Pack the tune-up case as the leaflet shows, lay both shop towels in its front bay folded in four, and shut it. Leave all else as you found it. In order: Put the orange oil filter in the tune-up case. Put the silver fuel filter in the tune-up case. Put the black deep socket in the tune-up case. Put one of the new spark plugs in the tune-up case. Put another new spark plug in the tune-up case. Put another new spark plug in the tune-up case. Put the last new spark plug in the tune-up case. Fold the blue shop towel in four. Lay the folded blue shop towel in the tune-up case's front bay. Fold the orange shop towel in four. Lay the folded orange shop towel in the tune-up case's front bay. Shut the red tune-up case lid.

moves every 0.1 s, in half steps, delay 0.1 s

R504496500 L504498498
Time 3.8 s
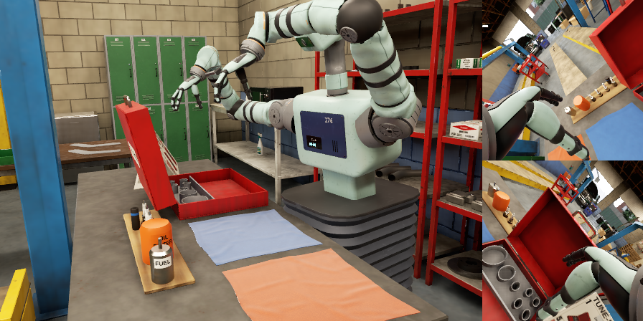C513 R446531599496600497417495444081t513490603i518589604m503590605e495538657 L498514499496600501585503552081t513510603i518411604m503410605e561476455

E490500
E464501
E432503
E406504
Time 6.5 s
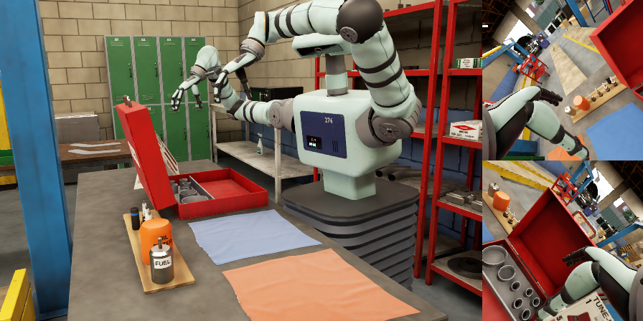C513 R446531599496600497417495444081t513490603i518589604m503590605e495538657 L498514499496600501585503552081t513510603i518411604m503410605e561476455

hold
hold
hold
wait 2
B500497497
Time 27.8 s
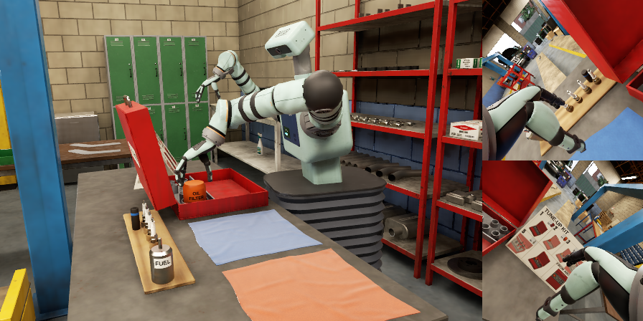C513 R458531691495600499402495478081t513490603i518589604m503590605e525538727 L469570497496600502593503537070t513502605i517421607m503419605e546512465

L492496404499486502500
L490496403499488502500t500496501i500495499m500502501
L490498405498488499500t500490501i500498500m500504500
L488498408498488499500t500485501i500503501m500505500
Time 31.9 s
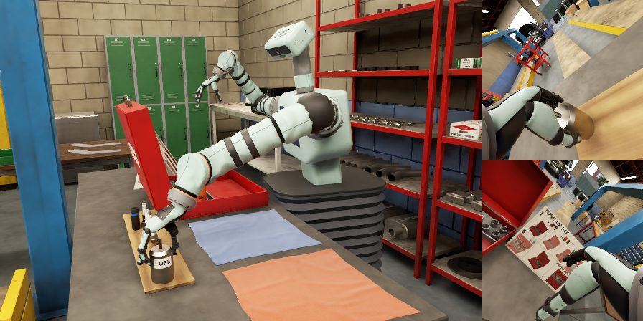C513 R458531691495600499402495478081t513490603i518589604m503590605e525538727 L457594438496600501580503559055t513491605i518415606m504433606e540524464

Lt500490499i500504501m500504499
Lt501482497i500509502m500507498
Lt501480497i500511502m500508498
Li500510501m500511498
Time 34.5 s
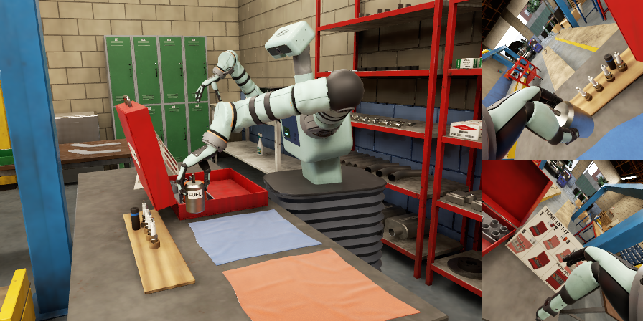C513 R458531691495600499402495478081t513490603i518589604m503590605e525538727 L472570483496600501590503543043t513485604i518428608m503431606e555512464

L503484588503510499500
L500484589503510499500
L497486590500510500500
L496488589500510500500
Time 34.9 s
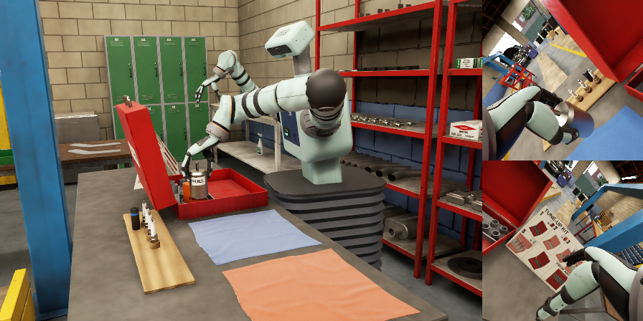C513 R458531691495600499402495478081t513490603i518589604m503590605e525538727 L471567503496600501593503536043t513485604i518428608m503431606e546511465

L491490589502510501500e428486527
L487490588502510501500
L486490585500510500500
L482494579500510500500
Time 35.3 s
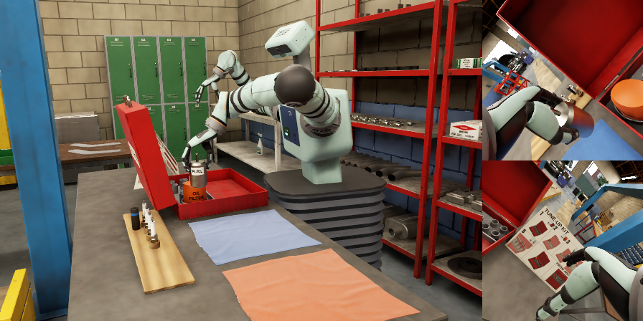C513 R458531691495600499402495478081t513490603i518589604m503590605e525538727 L469565522496600502596503529043t513485604i518428608m503431606e530509471

L478496573502508501500
L480496570502508501500
L481496568500510500500
L479498567502508501500
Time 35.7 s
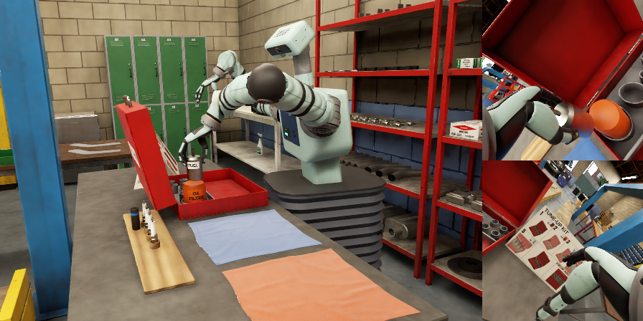C513 R458531691495600499402495478081t513490603i518589604m503590605e525538727 L463565539497600502597503523043t513485604i518428608m503431606e515507481

L479500567502508501500
L479502567502510501500
L479502567501508503500
L478504563501506503500
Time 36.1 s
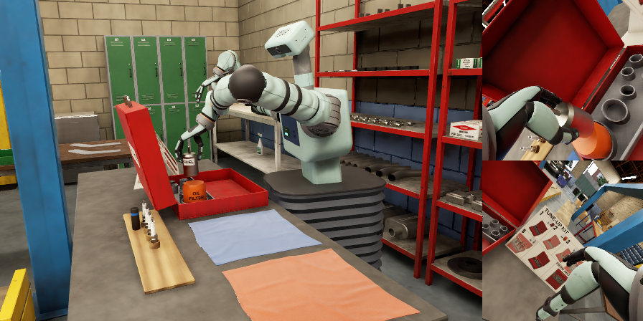C513 R458531692495600499402495478081t513490603i518589604m503590605e525538727 L458566554497600502599502516043t513485604i518428608m503431606e503507492

L478508558500506500500
L485516548500506500500
L490526535501506503500
L493532521
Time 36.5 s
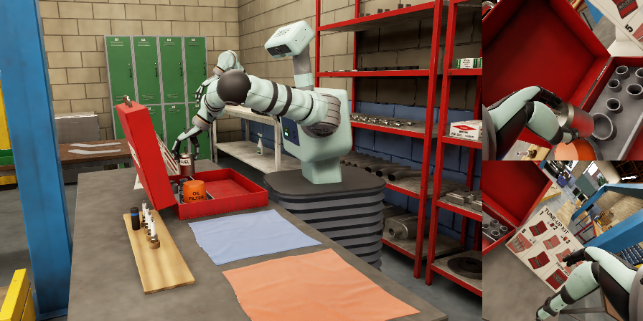C513 R458531692495600499402495478081t513490603i518589604m503590605e525538727 L453570567497600502599502512043t513485604i518428608m503431606e495510504

L498534510
L500532504
L502528501
L503524499
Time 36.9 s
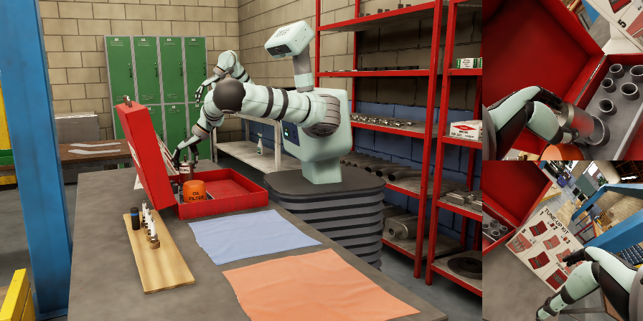C513 R458531691495600499402495478081t513490603i518589604m503590605e525538727 L452578569497600502599503511043t513485604i518428608m503431606e492515507

L503518499
L503508497
L503500497
hold
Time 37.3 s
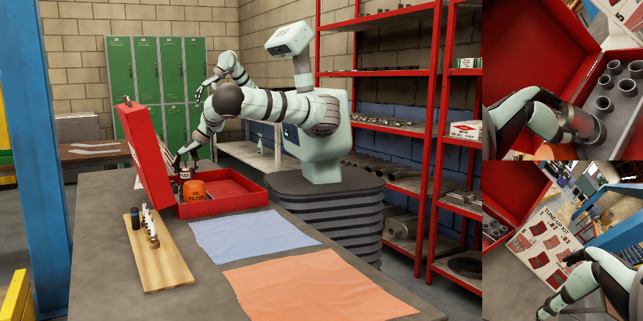C513 R458531692495600499402495478081t513490603i518589604m503590605e525538727 L452581569497600502599503511043t513485604i518428608m503431606e491518507

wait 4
L502496496
hold
hold
hold
L504502500498500499500
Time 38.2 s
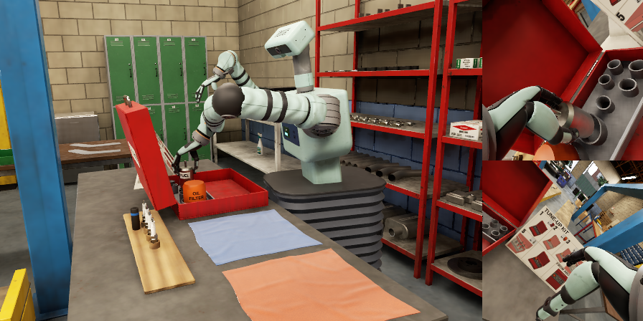C513 R458531692495600499402495478081t513490603i518589604m503590605e525538727 L452581569496600502599503511043t513485604i518428608m503431606e491518507

L505506498497500497500
L503508497
L503508499498500499500
L504510500t499483497i499502500m501516496
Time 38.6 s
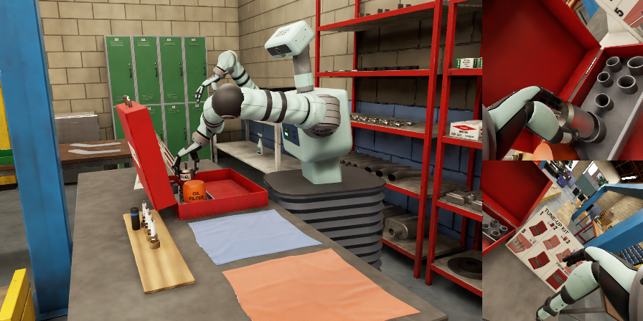C513 R458531692495600499402495478081t513490603i518589604m503590605e525538727 L452583569498600501599502511043t513485604i518428608m503431606e491519508

L504514500
L503516499
L503516497
L503516497
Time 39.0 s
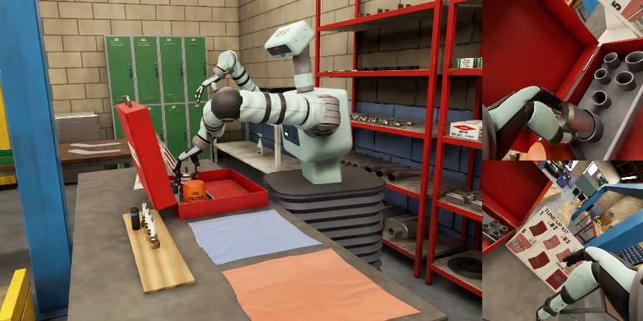C513 R458531692495600499402495478081t513490603i518589604m503590605e525538727 L452587569498600500599502511043t512486604i517428608m504431606e490521508

L503516499
L503516499
L504514500
L503514499
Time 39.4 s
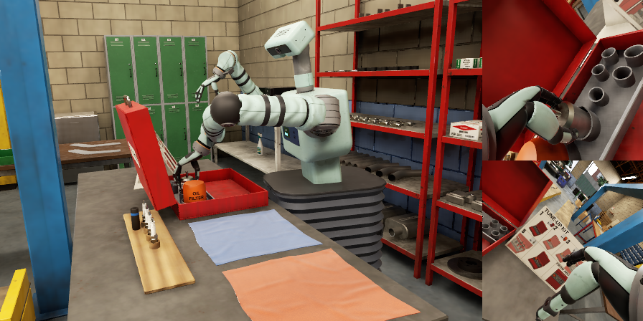C513 R458531692495600499402495478081t513490603i518589604m503590605e525538727 L452591569498600500599502511043t512486605i517428608m504431606e490524509

L503512499
L503506499
hold
hold
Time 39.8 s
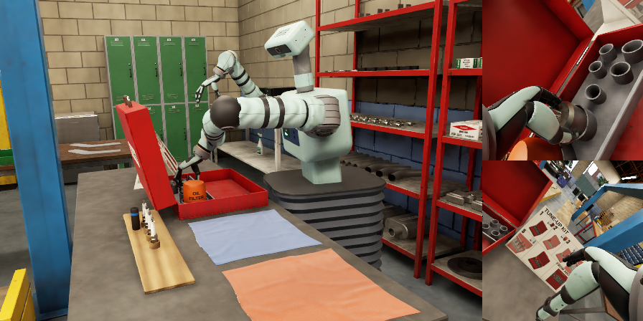C513 R458531692495600499402495478081t513490603i518589604m503590605e525538727 L452594569498600500599502511043t512486605i517428608m504431606e489526509

Lt499491499i500501500m500508498
L503496499t500501500i500501500m500501500
L503494499i500499500m500499500
L503492497t500501500i500498500m500498500
L503484497t500501500i500497500m500498500
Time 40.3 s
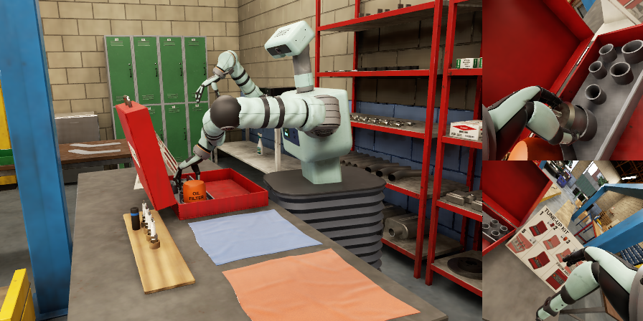C513 R458531692495600499402495478081t513490603i518589604m503590605e525538727 L452594569498600500599502511047t512488605i517427608m504430606e489526509

L503474499t500502500i500497500m500497500
L503462499t500514500i500492499m500490500
L503452499t500515500i500490498m500490499
L503450499i501490497
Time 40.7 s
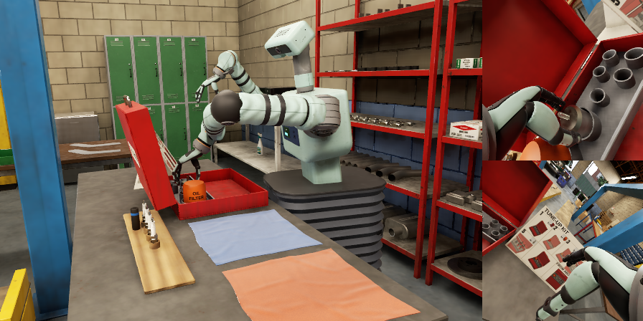C513 R458531692495600499402495478081t513490603i518589604m503590605e525538727 L453588569498600500599502511060t512495605i517421607m503423606e490523508

L501450498t500505499i501493498
L501458498
L503470499i500496499
L503484499i500499500
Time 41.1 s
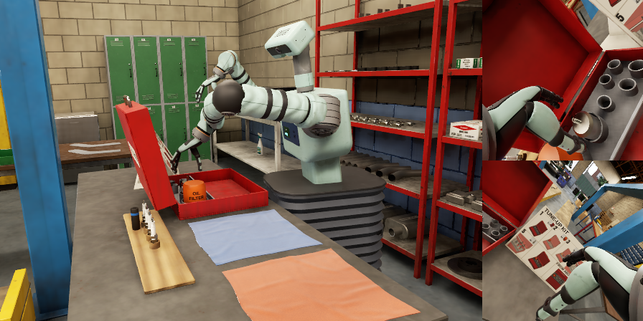C513 R458531692495600499402495478081t513490603i518589604m503590605e525538727 L453578569498600500599502511074t512503604i518413605m503418605e491516508

Li500501500
Li500503501
Li500502500
L503496497t500496500m500503500
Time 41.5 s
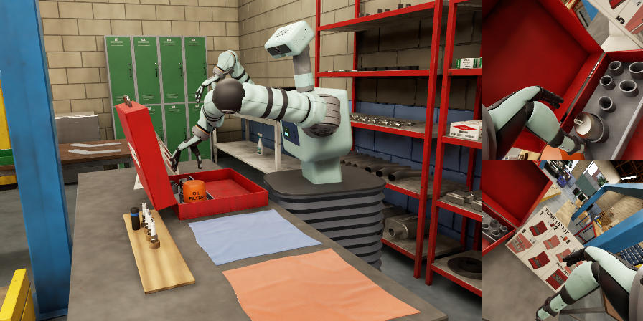C513 R458531692495600499402495478081t513490603i518589604m503590605e525538727 L452577569498600500599502511073t512503604i518416606m503418605e492515508

L506494490500502500500t500490500i500505499m500509500
L511490479500506500500t500487500i500507499m500512500
L516484466502510501500t500487500m500512500
L519480454502514501500t500495500i500508499m500505500
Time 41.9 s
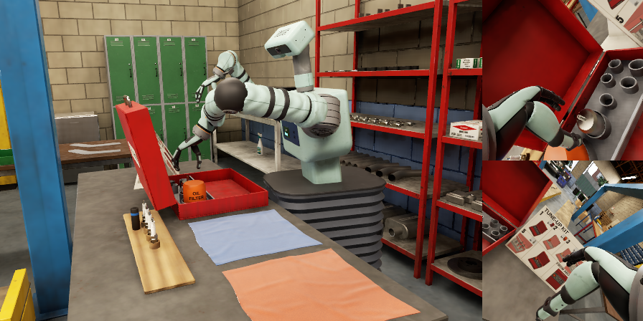C513 R458531692495600499402495478081t513490603i518589604m503590605e525538727 L454576566498600500600502508055t512493604i518423606m503428605e493515505

L522480442502518501500t500495500i500511500m500505500
L524480432502520501500t500498500i500501500m500501500
L526482426502522501500t501490499i500503500m500504499
L527488425502524501500t500499500i500504500m500502500
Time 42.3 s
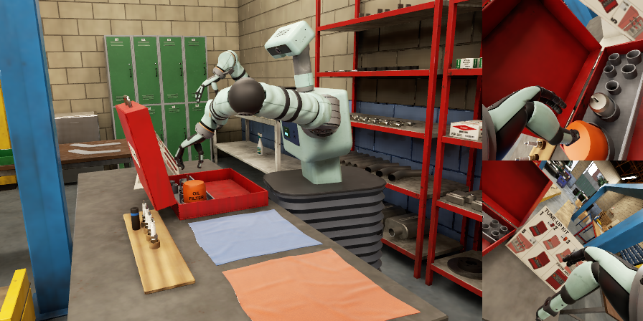C513 R458531691495600499402495478081t513490603i518589604m503590605e525538727 L457572552497600502600503494043t512487604i518430606m504433605e503515489

L525492419503526499500t500496500i500506500m500502500
L520492415503526499500t500503501i500501500
L516494414503526499500t500502500i500501500
L513496412503526499500
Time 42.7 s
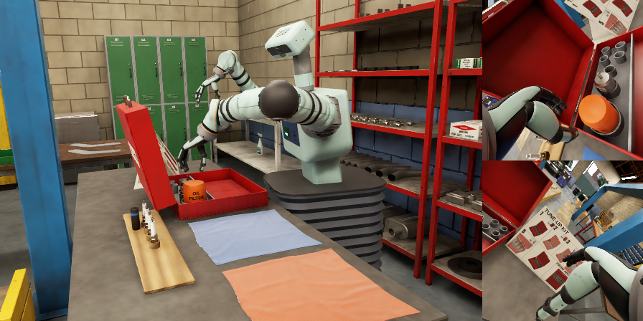C513 R458531691495600499402495478081t513490603i518589604m503590605e525538727 L461571534498600505596503474037t513484605i518434606m504435605e521517473

L507496416503528499500
L500496422501530498500
L488496434501530498500
L477496451500530500500
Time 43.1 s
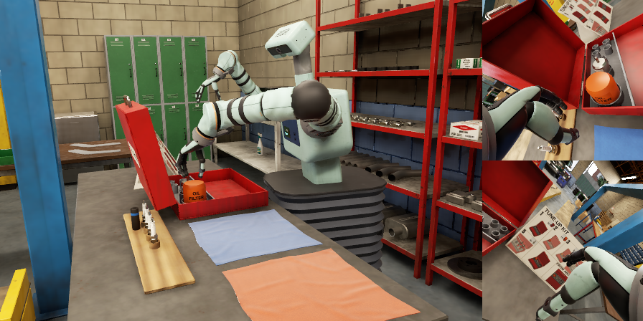C513 R458531691495600499402495478081t513490603i518589604m503590605e525538727 L460571516500600507589503454038t513486604i518435606m504435605e538517466

L464500468500532500500
L451504478500532500500e458516513
L439508479499530502500
L434512477497528501500
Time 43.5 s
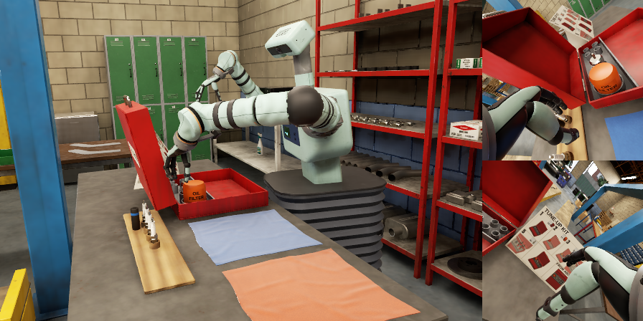C513 R458531691495600499402495478081t513490603i518589604m503590605e525538727 L449571510502600508575503434038t513486604i518435606m504435605e534520466

L434516477497528501500
L433516479499526502500
L440516484499522502500
L446516489497518501500
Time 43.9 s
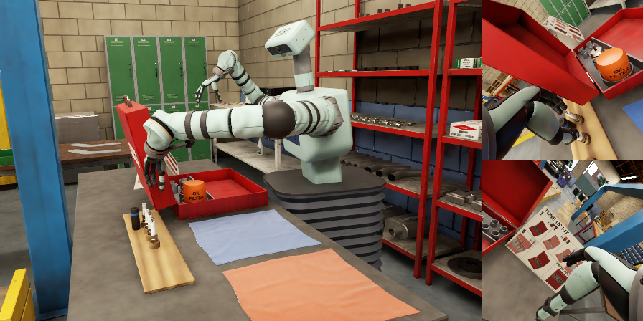C513 R458531691495600499402495478081t513490603i518589604m503590605e525538727 L432575506504600507560504420038t513486604i518435606m504435605e519528473

L451514497497516501500
L456512508497514501500
L460514514497510501500
L463514515497508501500
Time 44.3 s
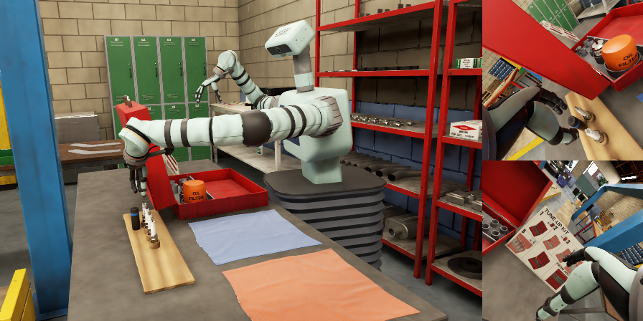C513 R458531691495600499402495478081t513490603i518589604m503590605e525538727 L420579506505600507550503413038t513486604i518435606m504435605e506533483

L472518515497506501500e462528545
L483522515499504502500e475532533
L492522508e487524521
L499516502
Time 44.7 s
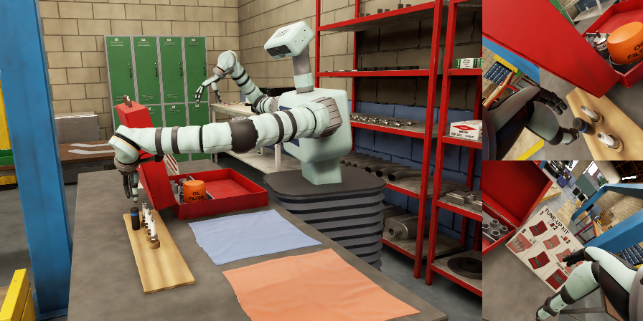C513 R458531692495600499402495478081t513490603i518589604m503590605e525538727 L414584510505600506546504411038t513486604i518435606m504435605e498539492

L504510502
hold
hold
hold
L504502500
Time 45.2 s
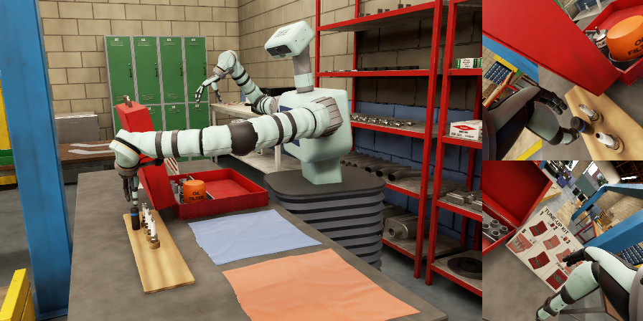C513 R458531691495600499402495478081t513490603i518589604m503590605e525538727 L414586510504600506546503411038t513486604i518435606m504435605e498541493

L507510499
L507514499
L505514498
L505516498
